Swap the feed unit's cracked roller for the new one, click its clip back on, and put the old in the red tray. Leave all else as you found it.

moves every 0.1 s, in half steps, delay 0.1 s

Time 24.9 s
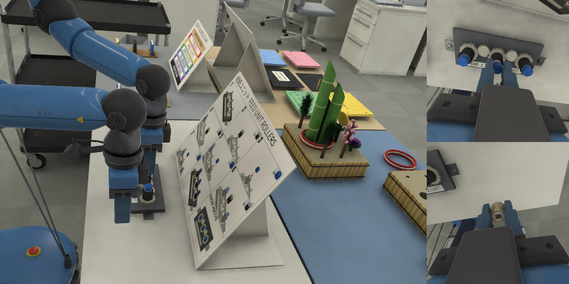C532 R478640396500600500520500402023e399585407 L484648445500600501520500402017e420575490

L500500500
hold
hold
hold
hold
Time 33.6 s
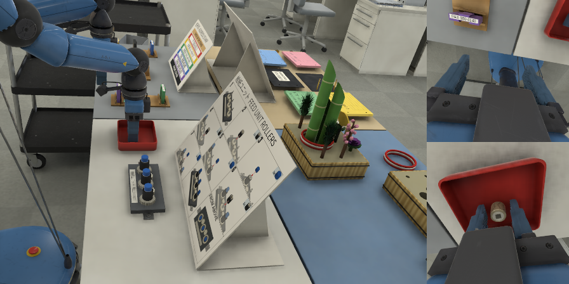C532 R466661500500600500520500402041e414568450 L436633537500600500520500402094e361586510

hold
R500494500
R500484500
R501462498
R501436498
R502420501500500500540
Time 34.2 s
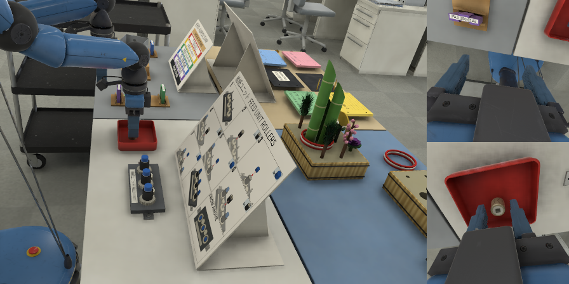C532 R466655500500600500520500402041e412570448 L436633537500600500520500402094e361586510

R502418501500500500540
R502434501499500502540
R501456503499500502540
R499476502500500500540
R497490501500500500536
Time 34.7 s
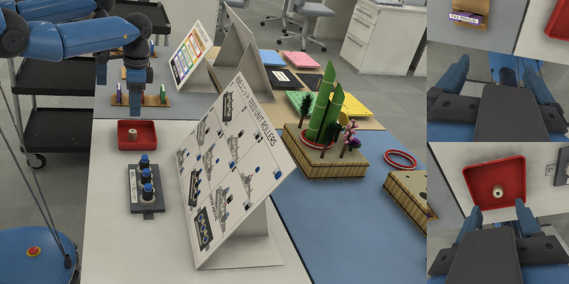C532 R467637500500600501520501402065e409573445 L436633537500600500520500402094e361586510

R498498499
R500500500
hold
hold
hold
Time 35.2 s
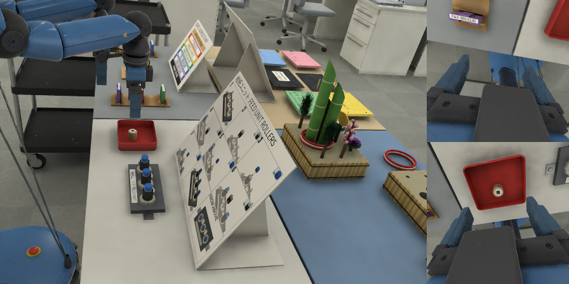C532 R466637500500600500520500402094e409573445 L436633537500600500520500402094e361586510

hold
hold
hold
hold
hold
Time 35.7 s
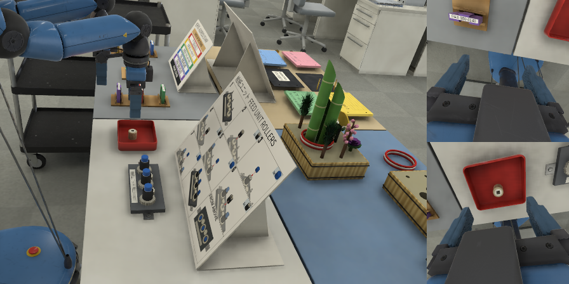C532 R466637500500600500520500402094e409573445 L436633537500600500520500402094e361586510

done
